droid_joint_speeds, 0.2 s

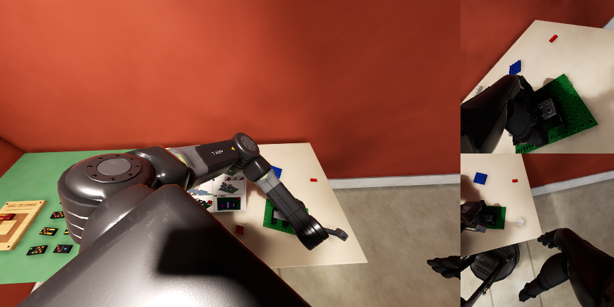R joints 66 79 -66 111 -81 82 -144, 333 -330 297, -57 29 -77, 81 8 -58, 96, tips 15 -12 123, 21 106 124, 4 106 125, -13 107 122, -28 104 102. L joints 60 2 -111 90 30 -94 132, 363 -34 46, 0 -1 -100, -88 -47 0, 35, tips 15 -12 111, 15 -81 112, 6 -44 74, -10 -40 66, -21 -39 60. Torso joints 397. Base. Head 40 52. Camera 49 45 722, 47 40 -79, 64 -77 0

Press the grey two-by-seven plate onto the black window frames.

[0.00, 0.00, 0.00, 0.00, 0.00, 0.00, 0.00, 0.00, 0.000, 0.000, 0.000, 0.000, 0.000, 0.000, 0.000, 0.000, 0.000, 0.000, 0.000, 0.000, 0.000, 0.000, 0.000, 0.03, 0.02, 0.04, 0.06, 0.02, -0.05, -0.02, 0.63, 0.000, 0.000, 0.000, 0.000, 0.000, 0.000, 0.000, 0.000, 0.000, 0.000, 0.000, 0.000, 0.000, 0.000, 0.000, 0.000, 0.000, 0.000, 0.00, 0.00, 0.00]
